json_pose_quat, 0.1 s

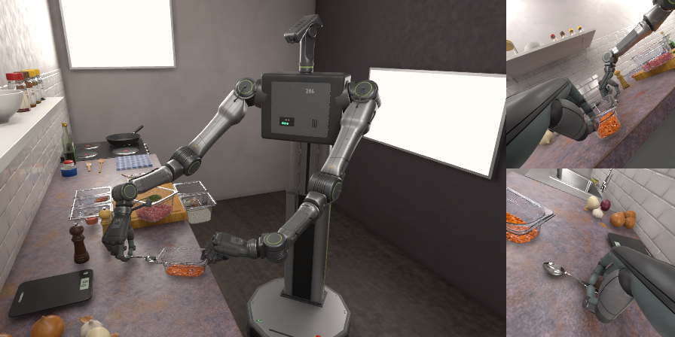R 751 -457 3, -7 12 -99, 97 24 -4, 0, tips 21 44 127, 22 65 131, 8 53 76, -12 51 68, -26 49 62. L 718 -144 63, 17 -69 -71, -24 67 -71, 0, tips 19 -45 147, 20 -65 149, 7 -53 74, -12 -51 67, -26 -50 60. Camera 1582 399 722, -87 -37 -32, -39 92 0
{"right": {"position": [0.751, -0.457, 0.003], "rotation": [0.065, -0.617, -0.784, -0.025], "gripper": 0.000, "thumb": [0.021, 0.044, 0.127], "index": [0.022, 0.065, 0.131], "middle": [0.008, 0.053, 0.076], "ring": [-0.012, 0.051, 0.068], "little": [-0.026, 0.049, 0.062]}, "left": {"position": [0.718, -0.144, 0.063], "rotation": [0.032, -0.146, 0.912, -0.381], "gripper": 0.000, "thumb": [0.019, -0.045, 0.147], "index": [0.020, -0.065, 0.149], "middle": [0.007, -0.053, 0.074], "ring": [-0.012, -0.051, 0.067], "little": [-0.026, -0.050, 0.060]}}

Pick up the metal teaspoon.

{"right": {"gripper": 0.003, "thumb": [0.021, 0.039, 0.127], "index": [0.021, 0.070, 0.130], "middle": [0.008, 0.052, 0.078], "little": [-0.026, 0.049, 0.063]}, "left": {"rotation": [0.032, -0.146, 0.912, -0.383], "thumb": [0.019, -0.054, 0.145], "index": [0.021, -0.054, 0.145], "middle": [0.007, -0.053, 0.075], "little": [-0.025, -0.049, 0.061]}}
